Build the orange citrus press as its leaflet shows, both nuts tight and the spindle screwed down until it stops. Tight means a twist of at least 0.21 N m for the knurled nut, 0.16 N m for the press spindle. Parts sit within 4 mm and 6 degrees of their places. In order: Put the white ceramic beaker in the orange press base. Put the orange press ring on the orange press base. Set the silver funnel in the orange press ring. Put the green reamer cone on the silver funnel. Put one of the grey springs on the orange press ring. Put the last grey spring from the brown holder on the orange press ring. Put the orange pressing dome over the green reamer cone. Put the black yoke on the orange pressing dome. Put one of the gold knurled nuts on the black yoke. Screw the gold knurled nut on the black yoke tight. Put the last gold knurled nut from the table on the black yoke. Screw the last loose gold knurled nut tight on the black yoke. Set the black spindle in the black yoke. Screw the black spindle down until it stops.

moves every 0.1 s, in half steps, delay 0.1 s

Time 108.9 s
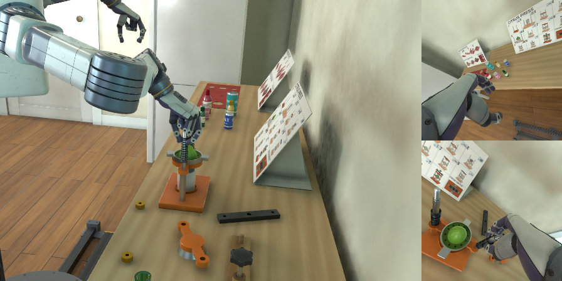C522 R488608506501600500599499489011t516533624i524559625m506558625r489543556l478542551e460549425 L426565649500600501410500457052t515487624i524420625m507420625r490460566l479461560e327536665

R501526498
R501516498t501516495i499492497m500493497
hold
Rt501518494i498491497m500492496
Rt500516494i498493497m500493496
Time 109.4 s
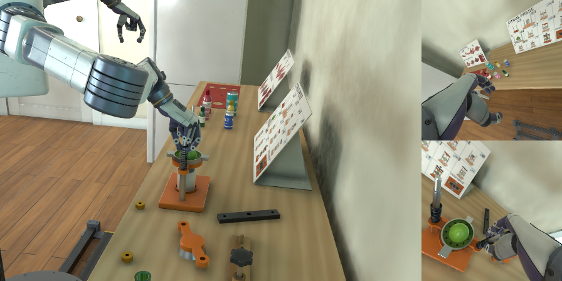C522 R488613506502600500599498489011t516533624i524559625m506558625r489543556l478542551e460551426 L426565649500600501410500457052t515487624i524420625m507420625r490460566l479461560e327536665

hold
Rt500512496i499494498m499494498
Rt500504499i500498499m500498499
R500498500t500499500i500501500m500501500
R500496500t500497500i500503500m500503500
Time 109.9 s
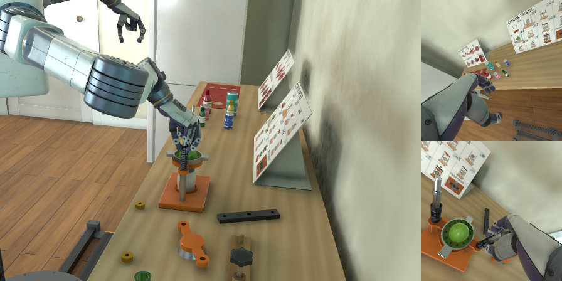C522 R488613506502600500599498489013t516532624i524560625m506559625r489543556l478542551e460551426 L426565649500600501410500457052t515487624i524420625m507420625r490460566l479461560e327536665

R502492501t500495500i500505500m500505500
R502478501t499484500i500517500m500518500r500498504l500499504
R502458501t499474500i499527500m500526500l500499503
R500432500t499471500i499531500m500531500r500498507l501498506
R500412500r500500504l501500503
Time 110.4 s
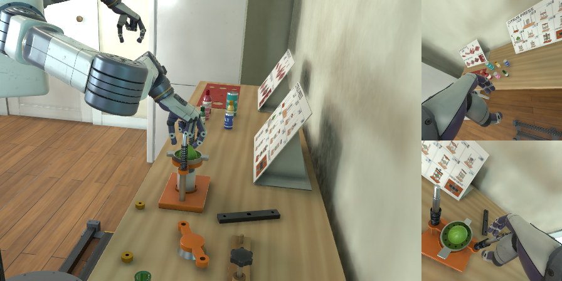C522 R489607506502600500599498488055t515512625i524582626m506581626r490541559l478540554e460550426 L427565649500600501410500457052t515487624i524420625m507420625r490460566l479461560e327536665

R501400498500498500500r500500504l500500503
R502408494500496500500i500502500l500500502
R507464468499490502500r500500502
R511530437499482502500r500500502
R514580414499476502500l501500501
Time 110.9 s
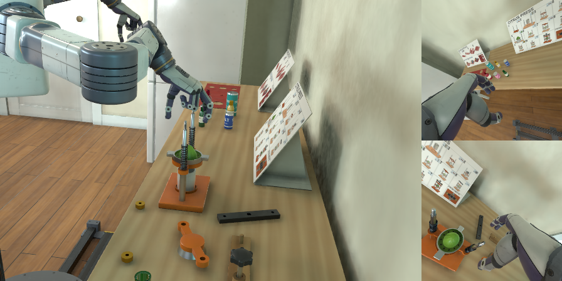C522 R490591503501600500600499493085t515497624i524597626m506597625r490541564l478540558e458544423 L426565650500600500410500457052t515487624i524420625m507420625r490460566l479461560e327536665

R514592407502474501500r500499501
R512594407502474501500
R512594407500476500500l500499501
R513596406500474500500
R513596406500474500500
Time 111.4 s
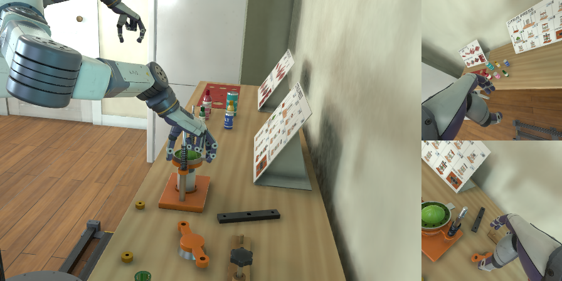C522 R493612482500600500599500513085t515497624i524597626m506597625r490540566l478539559e436542406 L426565649500600500410500457052t515487624i524420625m507420625r490460566l479461560e327536665

R514592404501476498500
R514590404501476498500
R515590410500478500500
R513590421500480500500
R509580449500486500500
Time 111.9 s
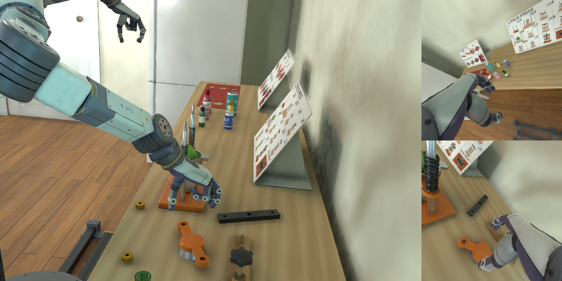C522 R497634460500600500595500532085t515497624i524597626m506597625r490540566l478539560e428537402 L426565649500600501410500457052t515487624i524420625m507420625r490460566l479461560e327536665

R508564473500492500500
R505538494
hold
hold
hold
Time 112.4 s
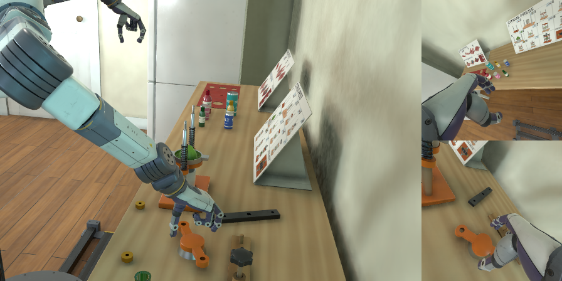C522 R498644455500600500593500537085t515497624i524597626m506597625r490540566l478539560e432540404 L427565649500600501410500457052t515487624i524420625m507420625r490460566l479461560e327536665

hold
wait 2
R500512497
R500524497500502500500
R497536498
R498538499500502500500
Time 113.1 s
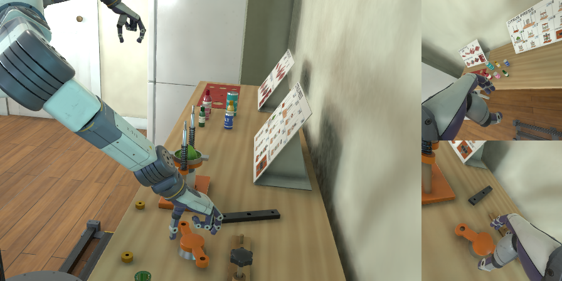C522 R498647455500600500593500536085t515497624i524597626m506597625r490540566l478539560e433541404 L426565649500600501410500457052t515487624i524420625m507420625r490460566l479461560e327536665

R500536497
R502530501
R500518500
hold
hold
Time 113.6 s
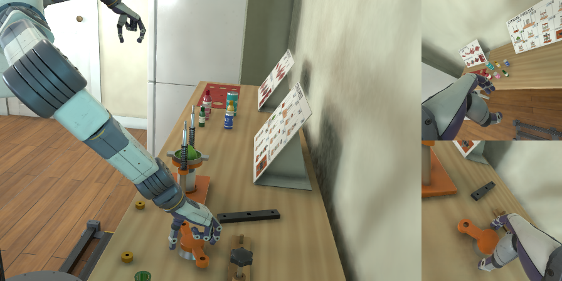C522 R498654455500600500593500536085t515497624i524597626m506597625r490540566l478539560e436545406 L427565649500600501410500457052t515487624i524420625m507420625r490460566l479461560e327536665

hold
Rt500505500i500496500m500495500
hold
Ri500496500m500495500
Rt500504500i500496500m500495500
Rt500504500i500496500m500495500
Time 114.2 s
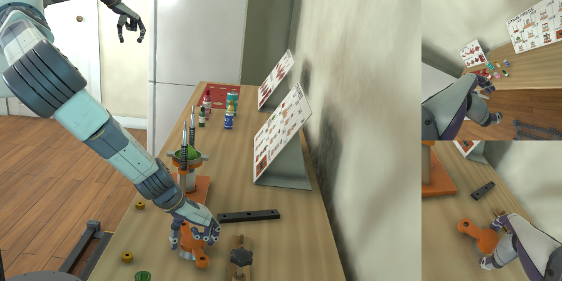C522 R498654455500600500593500536076t515502625i524592626m506592625r490540566l478539560e436545406 L427565649500600501410500457052t515487624i524420625m507420625r490460566l479461560e327536665

Rt500504500i500496500m500495500
Rt500504500i500496500m500495500
Rt500504500i500496500m500495500
Rt500504500i500496500m500495500
Rt500504500i500496500m500495500
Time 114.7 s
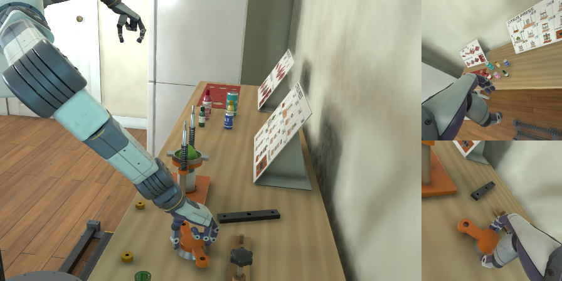C522 R498654455500600500593500536062t515507625i524586626m506584625r490540566l478539560e436545406 L426565649500600501410500457052t515487624i524420625m507420625r490460566l479461560e327536665

Rt500504500i500495500m500495500
Rt500504500i500496500m500501500
R500500500t500504500i500495500m500501500
Rt500506500i500498500m500496500
Rt501519498i499491499m500489498r500500498l501501498
Rt502531494i499485498m500484496r500500497
Rt503534492i499483497m500483495l501501497
Rt503535491i499481497m499482495r500500497l501500497
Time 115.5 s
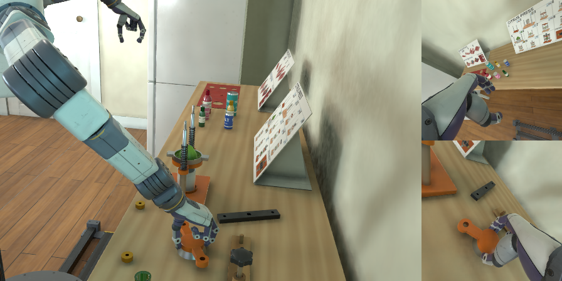C522 R498654455500600500593500536053t515513624i524581625m506580625r490540564l479540558e436545406 L427565649500600501410500457052t515487624i524420625m507420625r490460566l479461560e327536665

Rt503535491i498481497m499481495r500500497
Rl500500498
Rr500501497l500500498
R500496500
R500480500m500482495r500501497l500501498
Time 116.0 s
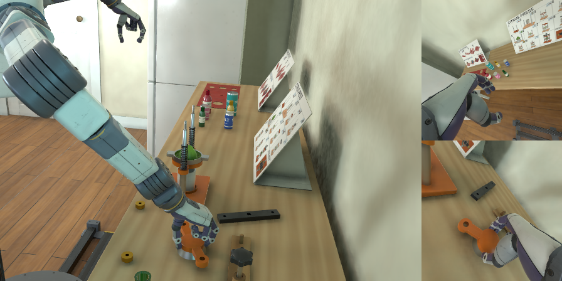C522 R498654455500600500593500536052t515513624i524580625m506580625r490541560l479540554e436545406 L427565649500600501410500457052t515487624i524420625m507420625r490460566l479461560e327536665

R499454504
R500418516500506500500
R497390526500510500500r500501498l500501498
R494376533500512500500
R493376535500512500500
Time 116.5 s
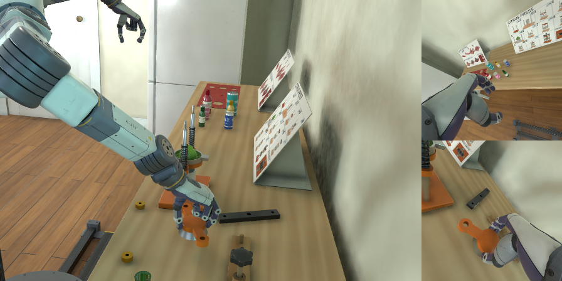C522 R498638458500600500595500532052t515513624i524580625m506580625r490542557l478541552e431540403 L427565649500600501410500457052t515487624i524420625m507420625r490460566l479461560e327536665

R494380536500514500500
R496382535500514500500
R494378536500514500500
R492376539500514500500
R492372542500516500500e496506499
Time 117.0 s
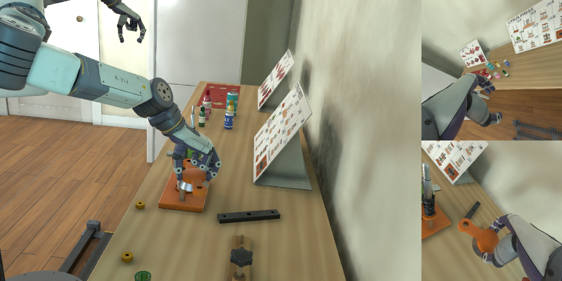C522 R496610466500600500598500521052t515513624i524580625m506580625r490542556l478541551e422533401 L427565649500600501410500457052t515487624i524420625m507420625r490460566l479461560e327536665

R494372546500516500500e512516501
R497384559502516501500
R498404580502516501500
R498434603500516500500
R498456623500518500500
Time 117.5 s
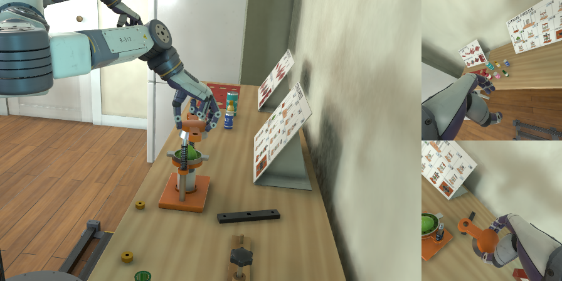C522 R494584480500600500600500508052t515513624i524580625m506579625r490542556l478541551e428537402 L426565649500600501410500457052t515487624i524420625m507420625r490460566l479461560e327536665

R499478631500516500500
R496490634500516500500e645542613
R492500631500516500500e629534624
R488502625500514500500e612528633
R487512607500512500500e583528621
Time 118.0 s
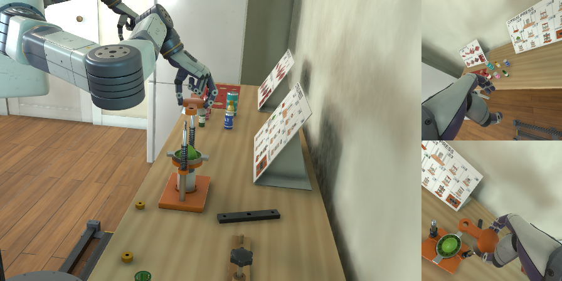C522 R493580509500600500600500494052t515513624i524580625m506579625r490542556l478541551e460547425 L427565649500600501410500457052t515487624i524420625m507420625r490460566l479461560e327536665

R490522584500510500500e556526597
R493536551e528520555
R496542522
R499530504
hold
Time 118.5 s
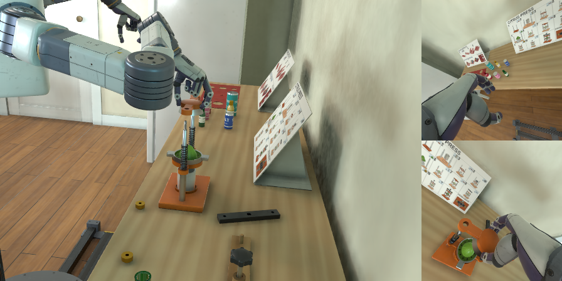C522 R491588524500600500599500489052t515513624i524580625m506579625r490542556l478541551e472552444 L427565649500600500410500457052t515487624i524420625m507420625r490460566l479461560e327536665

R500500500
hold
hold
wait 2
R498498499
R496500499
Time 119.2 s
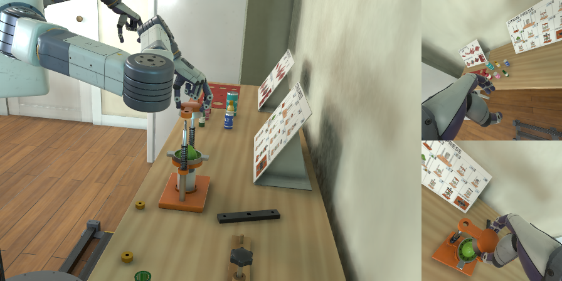C522 R491589524500600500599500489052t515513624i524580625m506579625r490542556l478541551e472553444 L427565649500600501410500457052t515487624i524420625m507420625r490460566l479461560e327536665

R496502499501498498500
R497506498
R498508499
R498510499
R498510499
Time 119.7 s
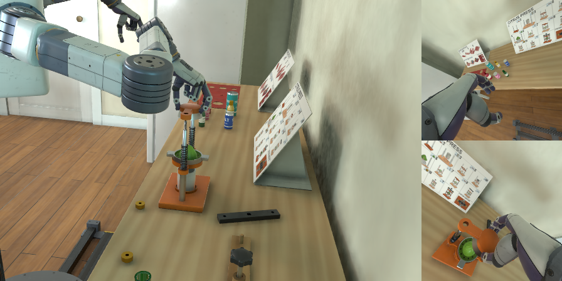C522 R490590524500600501600500490052t515513624i524580625m506579625r490542556l478541551e471554443 L427565649500600501410500457052t515487624i524420625m507420625r490460566l479461560e327536665

R500510500
R500510500
R499510502
R497510500
R499510502
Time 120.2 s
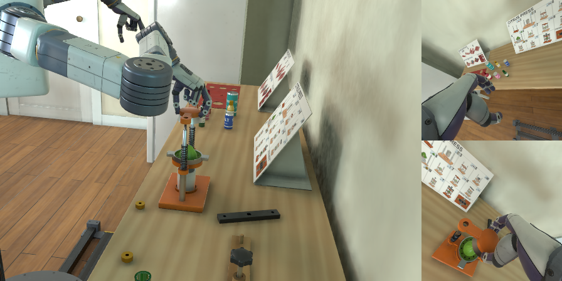C522 R490593524500600501600500490052t515513624i524580625m506579625r490542556l478541551e471555443 L427565649500600501410500457052t515487624i524420625m507420625r490460566l479461560e327536665

R500510500
R500512500
R498512499
R500510500
R500510500
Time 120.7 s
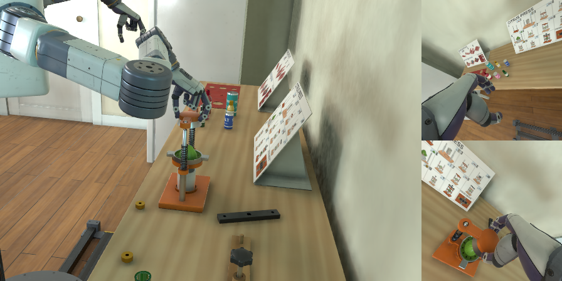C522 R490596524500600501600500490052t515513624i524580625m506579625r490542556l478541551e470556443 L427565649500600501410500457052t515487624i524420625m507420625r490460566l479461560e327536665

R500510500
R498512499
R500510500
R500508500
hold
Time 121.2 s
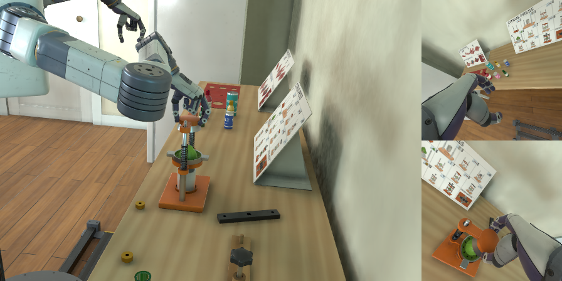C522 R490599524500600501600500490052t515513624i524580625m506579625r490542556l478541551e470558442 L427565649500600501410500457052t515487624i524420625m507420625r490460566l479461560e327536665

hold
hold
R500500500
R500514500
R500530500
R498536499
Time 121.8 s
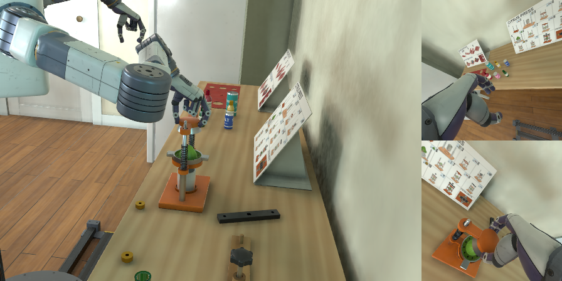C522 R490601524501600501600500490052t515513624i524580625m506579625r490542556l478541551e470558442 L427565649500600501410500457052t515487624i524420625m507420625r490460566l479461560e327536665

R500532500
R500522500
R499516502
hold
hold
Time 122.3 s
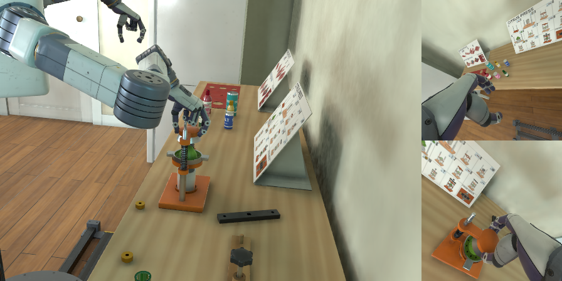C522 R490608524500600501600500490052t515513624i524580625m506579625r490542556l478541551e469561442 L427565649500600501410500457052t515487624i524420625m507420625r490460566l479461560e327536665

R500498500
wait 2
Rt501518497i499491499m500491498r500501500
Rt499500500i500499500m500499500r500500499
R500496500t500498500i500502500m500502500r500499500
R500492500t500497500i500505500m500504500r500499500
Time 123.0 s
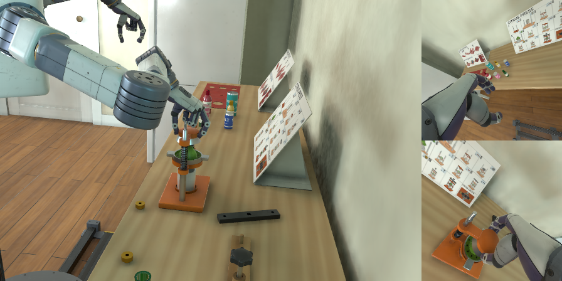C522 R490608524500600501600500490054t515511625i524581625m506580625r490542556l478541551e469562442 L427565649500600501410500457052t515487624i524420625m507420625r490460566l479461560e327536665

R497480500t501490500i500511500m500511500r500499502l500499501
R497464500t501487499i500512500m500513500r500499504l501498505
R499440502t500492500i500506500m500508500r500499507l501498505
R503418502t500498500l501498504
R512412497499504502500t500502500l500500504
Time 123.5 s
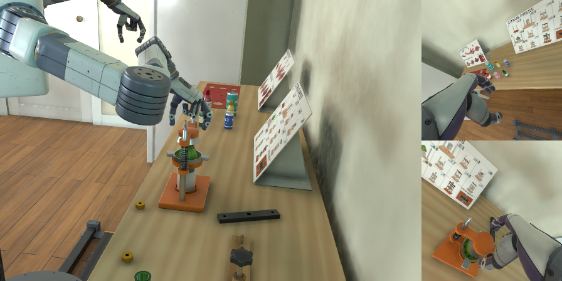C522 R490600524501600501599499490079t515499624i524593625m506593625r490540561l479539555e469560442 L427565649500600501410500457052t515487624i524420625m507420625r490460566l479461560e327536665

R527420488499512502500r500500502e511464506
R557452469499528502500r500500502l500500503e504474498
R584490454500542500500r500500502e499486494
R593532443500552500500r500500502
R583562446500556500500
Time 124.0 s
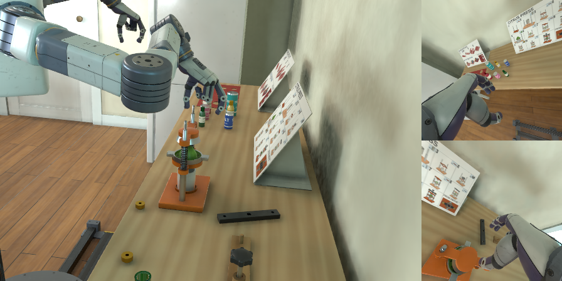C522 R502588518500600501596500471076t515501624i524592625m506592625r490540565l478539559e471553443 L426565649500600501410500457052t515487624i524420625m507420625r490460566l479461560e327536665

R569588450500556500500
R562602457498554499500
R560606458498552499500
R559606460498552499500e503538528
R558602462500552500500e506536535
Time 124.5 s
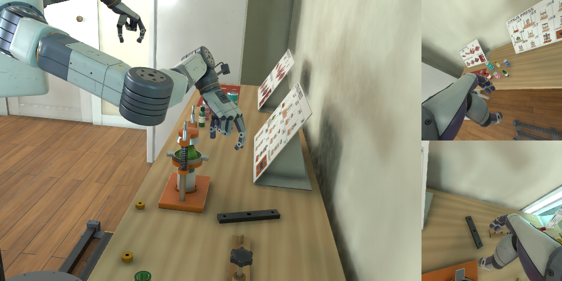C522 R518609507500600500574500433076t515501624i524592625m506592625r490540566l478539560e471561445 L426565649500600501410500457052t515487624i524420625m507420625r490460566l479461560e327536665

R557602466500552500500e507538543
R558600464498552499500e506538548
R559602460498552499500
R554602461500548497500
R543596468500542497500
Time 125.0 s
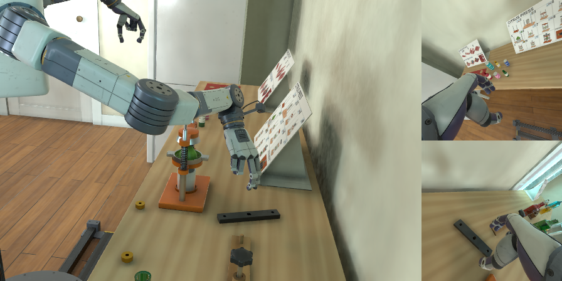C522 R532633498499600500539500408076t515501624i524592625m506592625r490540566l478539560e472569456 L426565649500600501410500457052t515487624i524420625m507420625r490460566l479461560e327536665

R526578480498526499500
R512556491500512500500
R503530500501504498500
hold
hold
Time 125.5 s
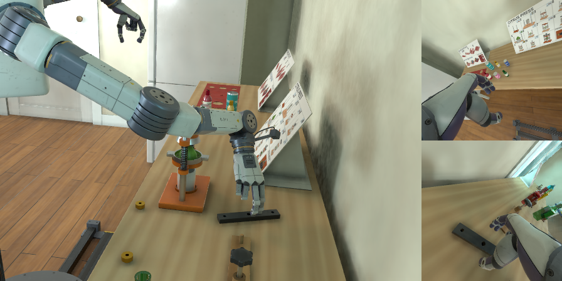C522 R537648495500600500524500403076t515501624i524592625m506592625r490540566l478539560e472577466 L427565649500600501410500457052t515487624i524420625m507420625r490460566l479461560e327536665

hold
hold
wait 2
R498512499t500512500i500489500m500488500
R497526498
R496538499499500502500t500504500i500499500m500499500
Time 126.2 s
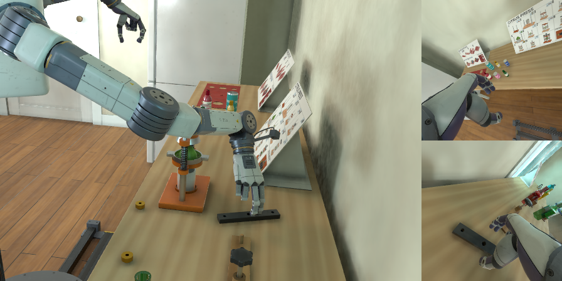C522 R537649495500600500524500403065t515507624i524586626m506587626r490540566l478539560e471577466 L426565649500600501410500457052t515487624i524420625m507420625r490460566l479461560e327536665

R497540500t500514499i499494500m500495499r500500498l501501498
R499536502t500504500i500497500m500497499r499500500l501500500
R498530499t501517498i499489499m500488498r500501498l500501498
R497518500t500496500i500499499m501499500r500500501l500500501
Ri500501500
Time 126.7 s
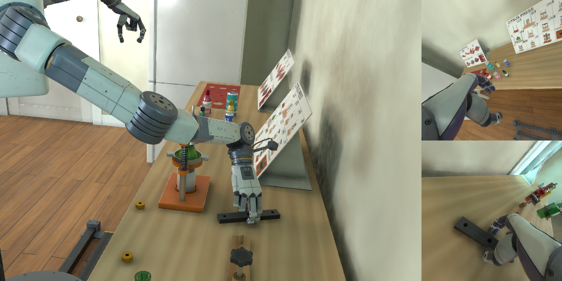C522 R536657495499600500524500403041t516522624i523577625m506577624r490540565l479539558e470581469 L426565649500600501410500457052t515487624i524420625m507420625r490460566l479461560e327536665

Rt499491501m500504501
Rt499494501i500503501
Rt500498500
Rt500506500i500495500m500495500
R501502498t500506500
hold
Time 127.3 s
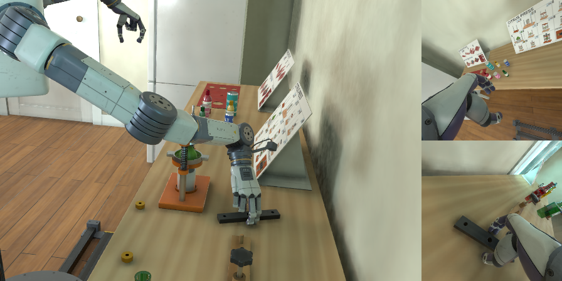C522 R536657495500600500524500403050t515514624i523579626m506579625r490540566l479539559e470581469 L426565649500600501410500457052t515487624i524420625m507420625r490460566l479461560e327536665

Rt500504500i500495500m500495500
Rt500504500i500495500
Ri500495500m500496500
Rt500504500i500494500m500496500
Rt500505500i500494500m500496500
